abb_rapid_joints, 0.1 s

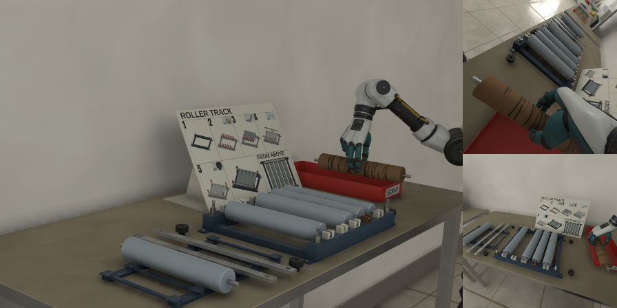R joints 21 12 107 35 -112 -44, 444 -244 109, -13 -20 -97, 51 82 -24, 41, tips 15 19 124, 24 75 126, 6 75 126, -10 42 56, -22 41 51. Torso joints 430. Base. Camera 727 1868 532, 5 -98 -19, -100 -6 5
MoveAbsJ [20.7,12.4,107.4,34.5,-112.0,-43.5], vmax, fine, tool0;
g_MoveTo 41.4;
Set_thumb [14.6,18.6,124.3];
Set_index [23.5,74.9,125.5];
Set_middle [5.7,75.0,125.6];
Set_ring [-9.8,42.3,56.1];
Set_little [-21.8,41.3,50.9];
Set_torso [429.7];
Set_base [0.0,0.0,0.0];

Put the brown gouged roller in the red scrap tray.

MoveAbsJ [19.2,19.9,107.7,43.5,-107.4,-41.1], vmax, fine, tool0;
g_MoveTo 26.4;
Set_thumb [17.9,53.5,113.1];
Set_index [21.8,56.5,121.3];
Set_middle [5.3,55.6,119.2];
Set_ring [-9.9,41.7,56.2];
Set_little [-21.5,41.3,50.9];
Set_base [-0.1,-0.2,0.0];
